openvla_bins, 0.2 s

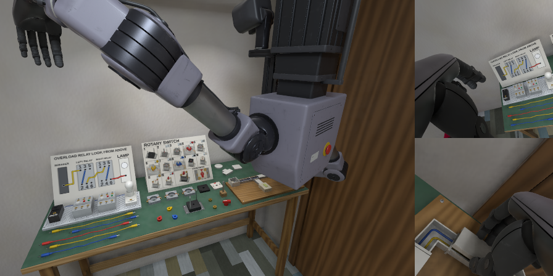R 504 236 1347, 0 93 36, 92 -15 37, 24, tips 15 26 124, 22 65 125, 5 65 125, -12 42 56, -28 39 51. L -380 -191 517, -1 94 35, 66 27 -70, 96, tips 15 12 123, 26 -105 124, 5 -106 125, -16 -106 122, -40 -102 103. Base. Camera 746, 1 -94 -35

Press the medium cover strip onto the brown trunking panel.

128 128 128 128 128 128 25 128 128 128 128 128 128 128 127 127 128 129 128 128 129 128 128 128 128 128 128 128 255 128 128 128 128 128 128 128 128 128 128 128 128 128 128 128 128 128 128
